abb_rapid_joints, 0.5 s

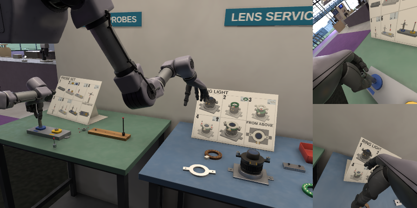R joints 18 18 88 4 -68 25, 584 -428 1120, 7 3 -100, 91 -41 5, 96, tips 15 -12 123, 26 105 124, 5 106 125, -16 106 122, -40 102 103. L joints -8 8 93 -26 -71 72, 390 410 980, 0 -1 -100, -44 -90 1, 22, tips 16 -28 125, 22 -66 125, 5 -65 126, -11 -40 66, -27 -37 59. Torso joints 716. Base. Camera -449 -623 1399, 90 34 -28, 36 -93 2
T_ROB_R: MoveAbsJ [18.0,18.1,87.9,4.1,-68.3,25.4], vmax, fine, tool0;
T_ROB_R: g_MoveTo 96.0;
T_ROB_R: Set_thumb [15.0,-12.0,123.1];
T_ROB_R: Set_index [25.9,105.4,124.4];
T_ROB_R: Set_middle [5.0,106.3,125.3];
T_ROB_R: Set_ring [-16.1,106.2,121.7];
T_ROB_R: Set_little [-39.7,102.0,103.2];
T_ROB_L: MoveAbsJ [-8.2,8.2,93.3,-26.3,-70.6,71.9], vmax, fine, tool0;
T_ROB_L: g_MoveTo 22.3;
T_ROB_L: Set_thumb [15.5,-28.2,124.5];
T_ROB_L: Set_index [22.2,-66.0,125.2];
T_ROB_L: Set_middle [5.0,-65.2,125.7];
T_ROB_L: Set_ring [-11.3,-39.9,65.8];
T_ROB_L: Set_little [-27.0,-37.2,59.5];
Set_torso [715.6];
Set_base [0.0,0.0,0.0];

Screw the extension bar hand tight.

T_ROB_R: MoveAbsJ [18.0,18.1,87.9,4.2,-68.3,25.4], vmax, fine, tool0;
T_ROB_L: MoveAbsJ [-0.3,4.8,85.3,-32.4,-85.7,92.6], vmax, fine, tool0;
T_ROB_L: g_MoveTo 9.8;
T_ROB_L: Set_thumb [14.7,-33.4,124.3];
T_ROB_L: Set_index [21.8,-57.6,125.2];
T_ROB_L: Set_middle [5.0,-60.1,125.1];
T_ROB_L: Set_ring [-11.3,-39.9,65.9];
T_ROB_L: Set_little [-27.1,-37.2,59.5];
Set_base [0.0,-0.2,0.0];
